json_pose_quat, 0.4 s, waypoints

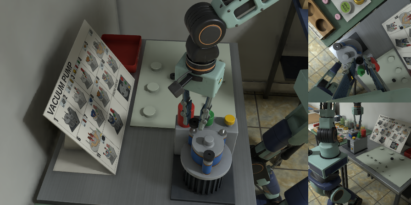R 467 102 227, 0 0 -100, 85 -53 0, 27. Base. Camera 602 641 873, -4 -68 -73, -100 9 -2
{"arm": {"position": [0.467, 0.102, 0.227], "rotation": [0.001, 0.875, 0.484, 0.000], "gripper": 0.027}, "base": [0.000, 0.000, 0.000]}

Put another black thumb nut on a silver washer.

{"arm": {"position": [0.468, 0.104, 0.224], "gripper": 0.000}}
